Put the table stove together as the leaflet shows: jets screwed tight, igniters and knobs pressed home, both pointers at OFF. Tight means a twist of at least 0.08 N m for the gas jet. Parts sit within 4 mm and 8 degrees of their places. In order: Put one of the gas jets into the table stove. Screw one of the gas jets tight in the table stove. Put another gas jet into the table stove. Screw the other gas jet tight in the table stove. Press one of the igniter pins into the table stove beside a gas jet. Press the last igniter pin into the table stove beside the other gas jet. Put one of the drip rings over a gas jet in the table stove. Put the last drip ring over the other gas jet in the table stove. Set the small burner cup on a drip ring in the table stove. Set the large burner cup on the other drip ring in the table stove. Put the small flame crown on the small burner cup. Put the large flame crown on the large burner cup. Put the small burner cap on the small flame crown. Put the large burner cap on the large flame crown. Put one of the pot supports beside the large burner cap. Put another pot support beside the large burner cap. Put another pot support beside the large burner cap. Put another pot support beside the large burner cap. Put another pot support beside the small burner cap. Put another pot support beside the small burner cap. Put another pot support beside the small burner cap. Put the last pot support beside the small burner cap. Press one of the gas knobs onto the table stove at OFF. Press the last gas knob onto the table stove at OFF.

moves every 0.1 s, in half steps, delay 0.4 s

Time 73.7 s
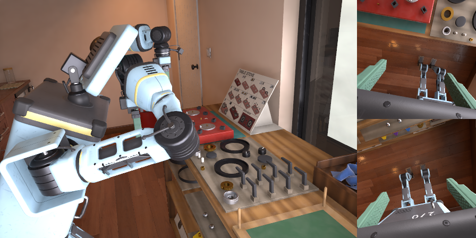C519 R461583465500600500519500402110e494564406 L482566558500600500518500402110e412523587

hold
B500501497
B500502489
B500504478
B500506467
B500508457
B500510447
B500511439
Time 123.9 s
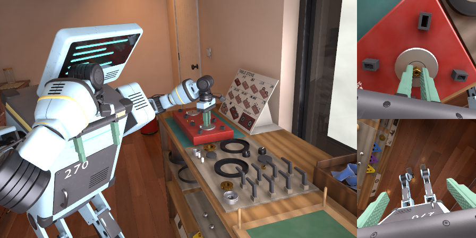C519 R438583431500600500439500421110e416564367 L529627583500600499430499429015e463604607

L500500500500582500505
L500500500500580500505
L500500500500580500500
L500500500500580500500
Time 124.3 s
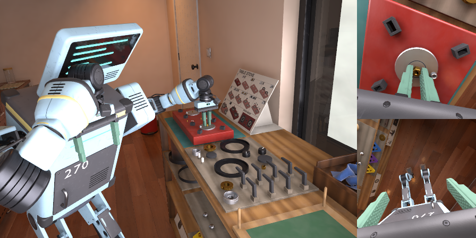C519 R438583432500600500439500421110e416564367 L529627583499600500402499481014e462603607

L500500500500580500500
L500500500500580500500
L500500500500580500500
L500500500500580500500
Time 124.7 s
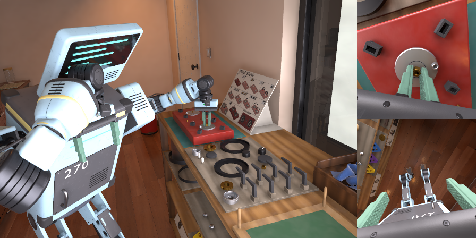C519 R438583432500600500439500421110e416564367 L529627583499600500408499540014e462602608

L500500500500582500500
L500500500500582500500
L500500500500562500500
L500500500500530500500
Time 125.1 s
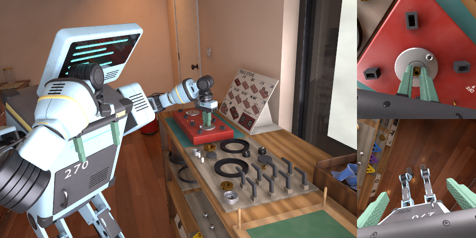C519 R438583432500600500439500421110e416564367 L529627583499600501446499584014e462602608

hold
hold
L500500500500500500515
L500500500500500500512
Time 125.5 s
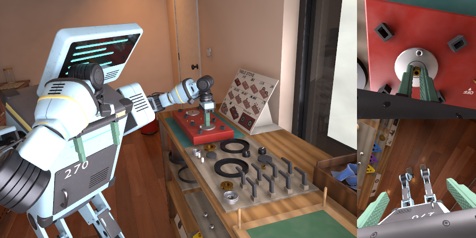C519 R438583432500600500439500421110e416564367 L529627583500600501487499599014e462601608

hold
hold
hold
hold
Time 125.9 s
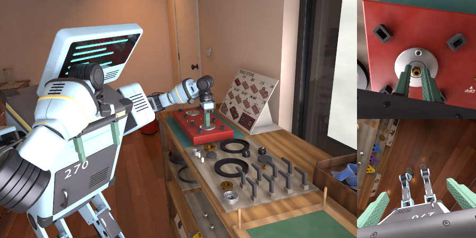C519 R438583432500600500439500421110e416564367 L529627583500600501488499599027e462601608

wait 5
L500500500500486500500
L500500500500462500500
L500500500500444500500
L500500500500438500500
L500500500500438500500
L500500500500438500500
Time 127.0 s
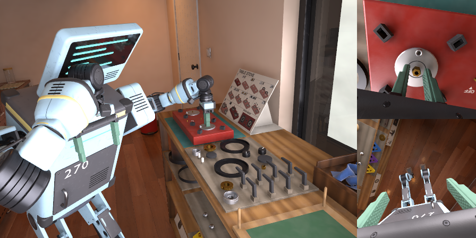C519 R438583432500600500439500421110e416564367 L529627583500600501484499599026e462601608

L498500501500438500500
L498500501500438500500
L500500500500438500500
L500500500501438502500
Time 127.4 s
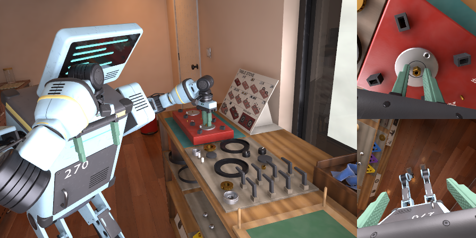C519 R438583432500600500439500421110e416564367 L529627583499600501443499582026e462603608

L500500500501438502500
L500500500500438500500
L500500500500438500500
L500500500500438500500
